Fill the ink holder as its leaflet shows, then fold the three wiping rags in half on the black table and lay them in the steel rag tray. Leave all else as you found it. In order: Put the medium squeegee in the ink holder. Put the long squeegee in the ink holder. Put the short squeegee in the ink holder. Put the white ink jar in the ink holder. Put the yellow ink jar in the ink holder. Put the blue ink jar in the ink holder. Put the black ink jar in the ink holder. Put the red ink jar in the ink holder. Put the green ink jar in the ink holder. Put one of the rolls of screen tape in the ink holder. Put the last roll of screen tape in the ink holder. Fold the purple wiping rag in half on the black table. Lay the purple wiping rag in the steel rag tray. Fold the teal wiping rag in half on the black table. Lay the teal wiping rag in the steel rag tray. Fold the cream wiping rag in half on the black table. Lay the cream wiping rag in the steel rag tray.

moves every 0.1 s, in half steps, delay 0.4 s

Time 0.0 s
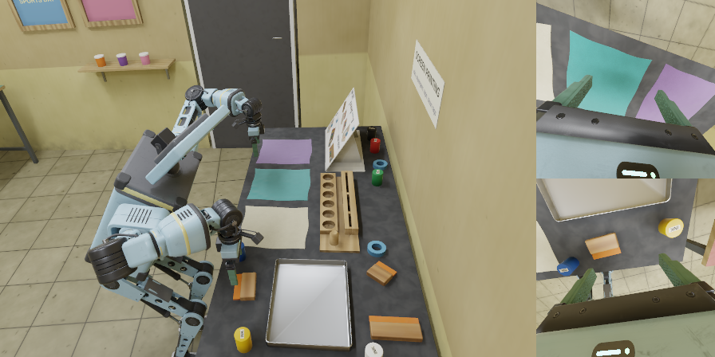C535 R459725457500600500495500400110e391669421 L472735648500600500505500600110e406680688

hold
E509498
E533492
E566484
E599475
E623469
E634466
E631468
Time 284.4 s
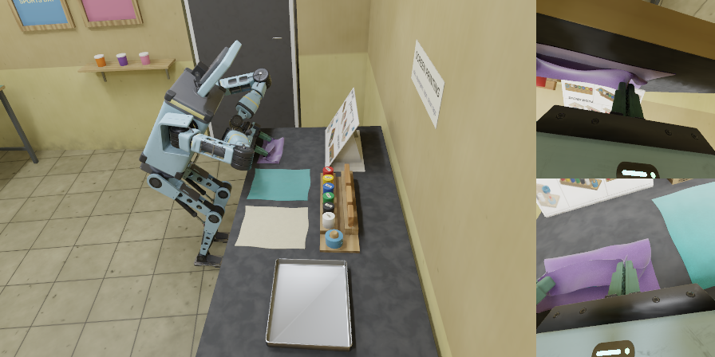C535 R482769691585552488486500401003e456729624 L487769728584552489513500599003e482702789

R498504500500500500500 L498504500500500500500
hold
hold
R498502498500500502505 L498502500500500502505
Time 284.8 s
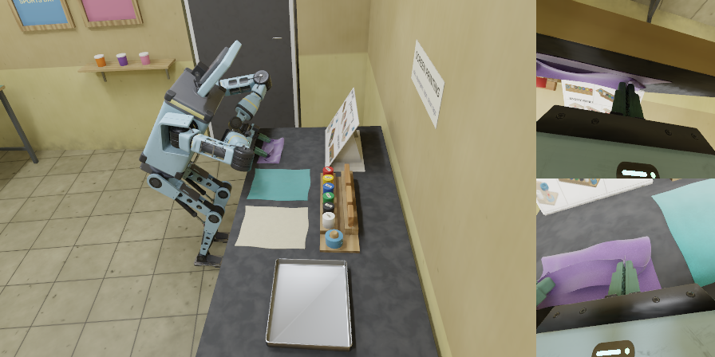C535 R481771691585552488486500401003e456731624 L486771729585552489513500599003e482704787

R497502494501500504522 L497502504501500504522
R499498490501500506500 L497500510501500506500
R498494488501500508525 L500496512501500508524
R496492486501500510500e493482479 L500494514501500510500
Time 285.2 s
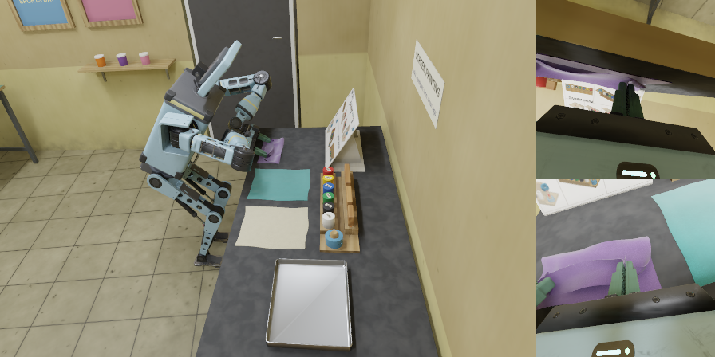C535 R481771691585551488486500401003e456731624 L486771729585551489513500599003e482705787

R496492486502498512500 L500492514502500512500
R498486488502500516500 L502488514502500516500
R499482490503500520500 L503484510503500522500
R501480492503500524500 L503480508503500524500
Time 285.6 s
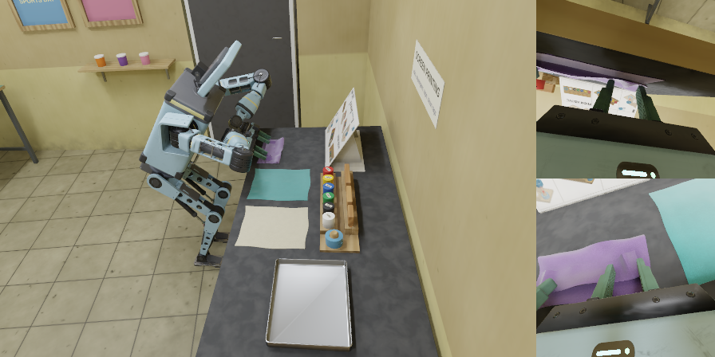C535 R480770689582556488486500401044e455730622 L486771731583555489513500599044e482704790

R503478492503500526500 L503478508503500524500
R505480491503500526500e489472479 L507478509503500526500
R509482489504500528500e487472479 L511480509504500528500
R514482486504500530500e487474479 L517482508504500530500
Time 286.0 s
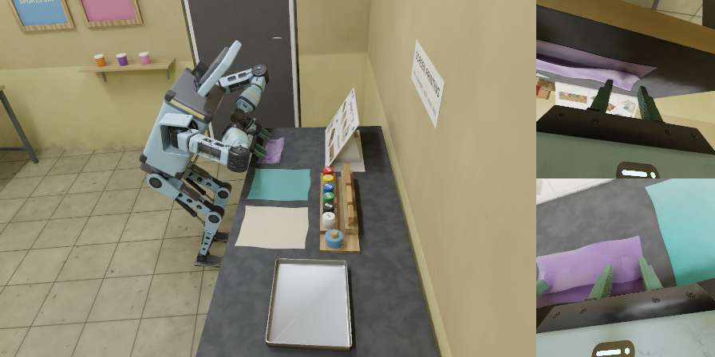C535 R480767686574566490487500401044e453726617 L486768733574566491513500599044e480699798

R518484484504500530500 L523484507504500530500
R520486485504500530500 L523486509504500532500e485486528
R522484485504500530500 L523484509504500532500e489488522
R521486487504500530500 L523486507504500530500e494496515
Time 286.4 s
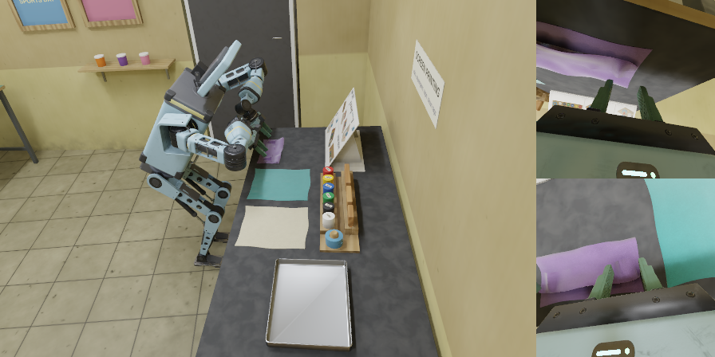C535 R482763684559580492487499401044e450720612 L488763735559580493513499599044e477692808

R519486488504500528500 L521486507504500528500e495496511
R515488490503500522500 L517488508503500520500
R509492493504500514500 L511492505502500512500
L504496501501500506500
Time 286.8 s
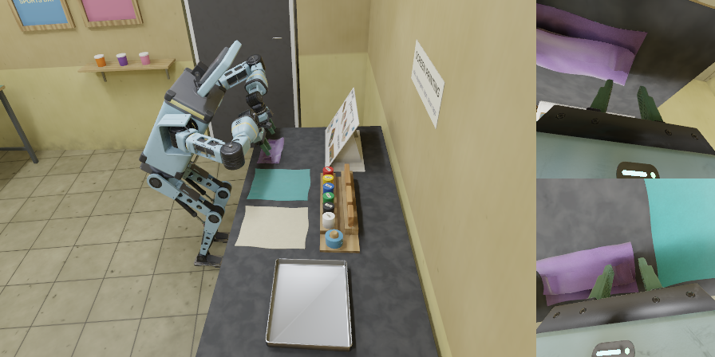C535 R486759681539592494487499401044e448716609 L493760737539592495513500599044e473689814

hold
R500500500 L500500500500500500500
hold
hold
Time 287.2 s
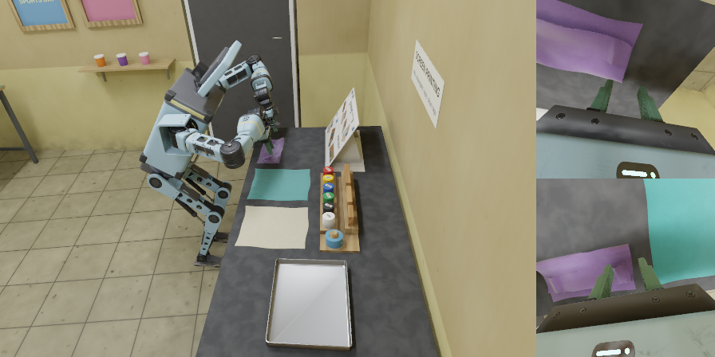C535 R489757679526597497487500401044e448715609 L496758738526596497513500599044e473689815

hold
R502500500498496502500 L502500500500496500500
R502500502498492502500 L504502499500492502500
R504502501498486502500 L504504499499486504500
R504504501499480504500 L504504498497480504500
R506504501497474506500 L505504495497474504500
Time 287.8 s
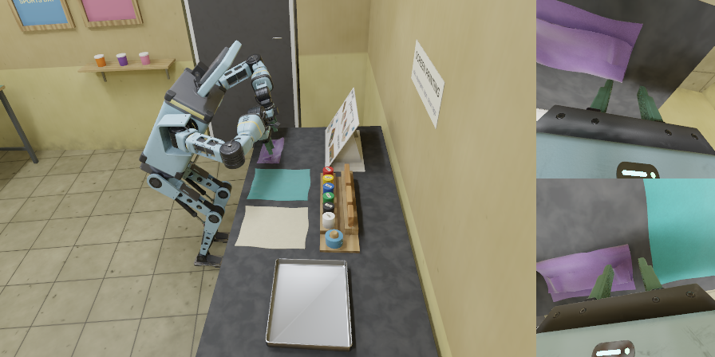C535 R489757679525597497487500401044e448715609 L496758738525597497513500599044e473689815

R506504501497470506500 L505504495497470506500
R506504501497470506500 L505506495497468506500
R504504503497470506500 L507506495497468506500
R506504503497470504500 L507506495497470506500
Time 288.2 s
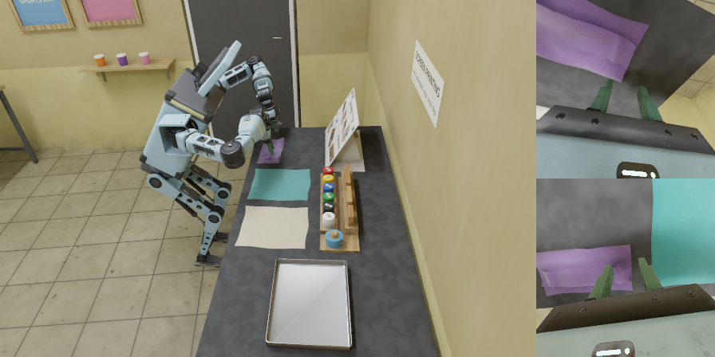C535 R490757679523597498498499400044e448715609 L497758738523597498503501600044e474690814

R506504501497470504500 L505504495497470506500
R506506501497470506500e502494504 L505504495497468506500e502496488
R506506501497470506500 L505506493497470506500
R506504501497470506500 L505504493497470504500
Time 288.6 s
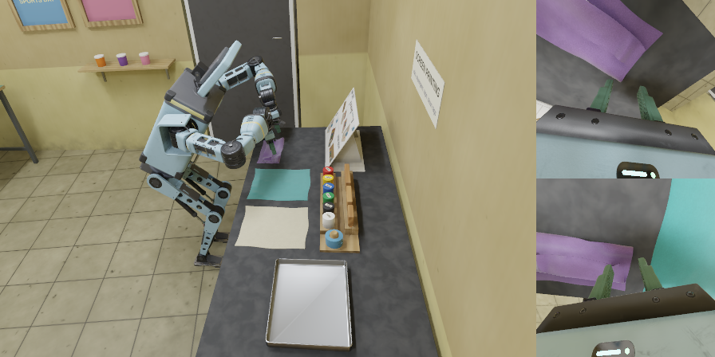C535 R491758680518598501524496403044e449716610 L499759737518598501476503597044e475691811

R504506501497468506500 L505504495497470504500
R506506501497468506500 L505504495497470506500
R506506501497470506500 L505506493497468506500
R504504501497470506500 L507504493497468506500
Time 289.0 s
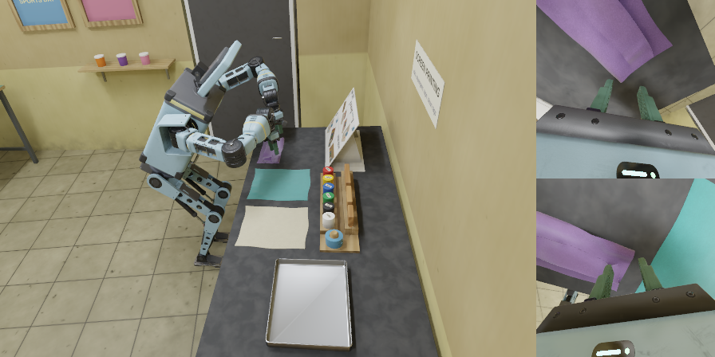C535 R492760680513599502546496411044e450715611 L500761735513599502454504589044e476691809

R504504501497470506500 L507504495497470506500
R506504501497470506500 L507504495497470506500
R506504501497470504500 L505504495497470506500
R506506499497470504500 L505506493499470504500
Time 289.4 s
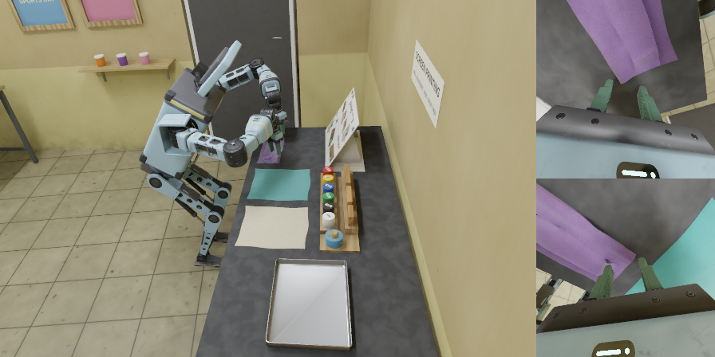C535 R494761680507600502566497425044e451716613 L501762734508600502434503575044e477692807

R506508499497470504500 L505508493499470504500e502498488
R504512501499468504500 L505512493499468504500
R504516503498468502500e505500507 L503514494498468502500
R504520503498470500500 L503520492498468500500
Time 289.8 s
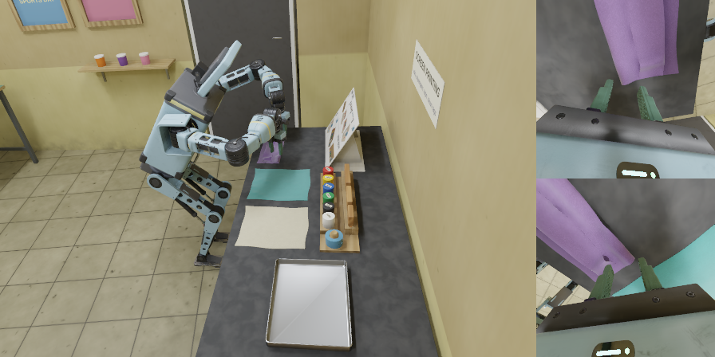C535 R495762680503600501582498442044e452716615 L503762733502600501418501557044e478694805

R506520503500470500500 L503520492498470500500
R506518503500472500500 L503518492500472500500
R504516501500476500500 L503518492500476500500
R502512502500484500500 L503514494500484500500
